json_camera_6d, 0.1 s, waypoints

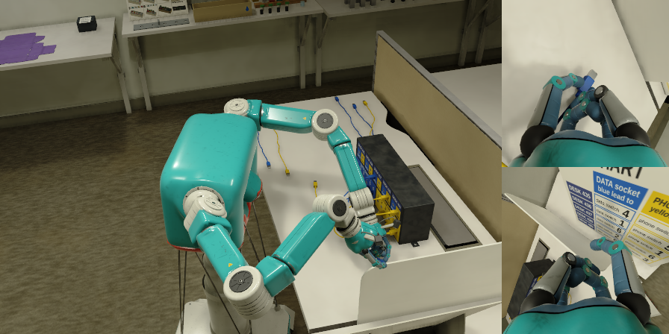R 342 238 1337, 68 65 34, -72 50 49, 0, tips 0 17 96, 19 0 123, 0 -16 70, -18 0 123. L 433 310 1701, 31 95 -5, 26 -13 -96, 0, tips 0 -18 96, 12 0 121, 0 16 68, -12 0 121. Base. Camera 2014, -7 -81 -58
{"right": {"position": [0.342, 0.238, 1.337], "rotation": [-0.146, 0.578, -0.803, -0.715, 0.499, 0.489], "gripper": 0.000, "thumb": [0.000, 0.017, 0.096], "index": [0.019, 0.000, 0.123], "middle": [0.000, -0.016, 0.070], "ring": [-0.018, 0.000, 0.123]}, "left": {"position": [0.433, 0.310, 1.701], "rotation": [0.915, -0.280, 0.291, 0.263, -0.134, -0.956], "gripper": 0.000, "thumb": [0.000, -0.018, 0.096], "index": [0.012, 0.000, 0.121], "middle": [0.000, 0.016, 0.068], "ring": [-0.012, 0.000, 0.121]}, "base": [0.000, 0.000, 0.000]}

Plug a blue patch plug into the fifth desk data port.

{"right": {"position": [0.342, 0.239, 1.337], "rotation": [-0.157, 0.576, -0.802, -0.722, 0.488, 0.491], "gripper": 0.000, "thumb": [0.000, 0.024, 0.085], "index": [0.018, 0.000, 0.123], "middle": [0.000, -0.017, 0.076], "ring": [-0.018, 0.000, 0.123]}, "left": {"position": [0.362, 0.317, 1.696], "rotation": [0.979, -0.164, 0.119, 0.104, -0.096, -0.990], "gripper": 0.000, "thumb": [0.000, -0.024, 0.084], "index": [-0.002, 0.000, 0.114], "middle": [0.000, 0.016, 0.076], "ring": [0.001, 0.000, 0.114]}, "base": [0.000, 0.000, 0.000]}
